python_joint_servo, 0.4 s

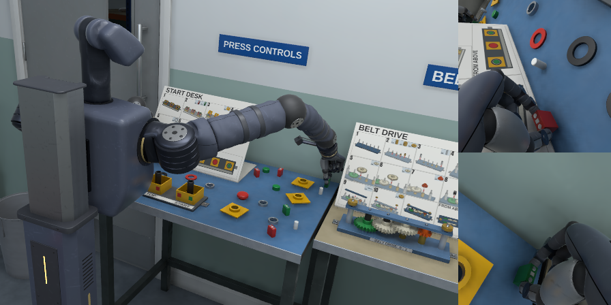R joints -66 137 16 56 139 -22 -7, 667 -556 31, -1 -14 -99, 99 -13 1, 9, tips 15 30 124, 15 64 125, 6 44 64, -10 41 57, -22 41 51. L joints 51 31 -47 98 76 -77 -49, 535 68 29, 23 -1 -97, 7 100 0, 9, tips 18 -29 124, 16 -63 125, 6 -44 65, -9 -41 57, -21 -41 52. Torso joints 568. Camera -843 -676 700, 88 30 -38, 36 -93 8
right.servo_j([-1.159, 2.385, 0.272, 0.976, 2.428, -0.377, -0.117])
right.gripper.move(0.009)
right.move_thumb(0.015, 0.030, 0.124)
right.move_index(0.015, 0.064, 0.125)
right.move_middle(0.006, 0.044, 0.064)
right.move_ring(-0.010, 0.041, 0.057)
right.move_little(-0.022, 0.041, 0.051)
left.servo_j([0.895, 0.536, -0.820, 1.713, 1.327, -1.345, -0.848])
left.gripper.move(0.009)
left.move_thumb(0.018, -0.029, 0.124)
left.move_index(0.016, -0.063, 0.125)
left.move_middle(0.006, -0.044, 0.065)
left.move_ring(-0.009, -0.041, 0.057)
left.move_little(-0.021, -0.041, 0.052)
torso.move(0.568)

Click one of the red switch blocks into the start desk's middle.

right.servo_j([-1.056, 2.389, 0.226, 1.056, 2.360, -0.392, -0.038])
right.gripper.move(0.000)
right.move_thumb(0.019, 0.066, 0.108)
right.move_index(0.022, 0.028, 0.107)
right.move_middle(0.006, 0.045, 0.063)
right.move_ring(-0.010, 0.043, 0.056)
right.move_little(-0.022, 0.042, 0.051)
left.servo_j([0.924, 0.546, -0.805, 1.772, 1.335, -1.381, -0.770])
left.gripper.move(0.000)
left.move_thumb(0.020, -0.063, 0.108)
left.move_index(0.021, -0.030, 0.109)
left.move_middle(0.006, -0.045, 0.062)
left.move_ring(-0.010, -0.042, 0.057)
left.move_little(-0.021, -0.041, 0.051)
